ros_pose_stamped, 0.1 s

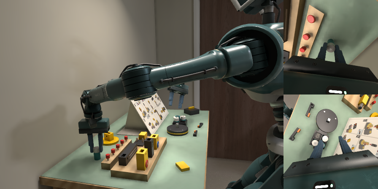R 463 -126 883, -5 46 -89, 53 77 37, 51. L 559 364 803, 0 0 -100, 84 55 0, 25. Base. Camera -75 899 1164, 59 -79 -18, -81 -59 -5
right_pose: {position: {x: 0.4630, y: -0.1261, z: 0.8829}, orientation: {x: -0.261, y: -0.935, z: -0.221, w: 0.090}}
right_gripper: {position: 0.0505}
left_pose: {position: {x: 0.5592, y: 0.3641, z: 0.8033}, orientation: {x: 0.474, y: 0.880, z: 0.001, w: 0.002}}
left_gripper: {position: 0.0247}
base: {forward: 0.0000, left: 0.0000, turn_left: 0.000}

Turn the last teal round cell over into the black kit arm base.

right_pose: {position: {x: 0.4612, y: -0.1168, z: 0.8943}, orientation: {x: -0.268, y: -0.910, z: -0.292, w: 0.121}}
left_pose: {position: {x: 0.5593, y: 0.3638, z: 0.8037}, orientation: {x: 0.474, y: 0.880, z: 0.001, w: 0.002}}
left_gripper: {position: 0.0001}
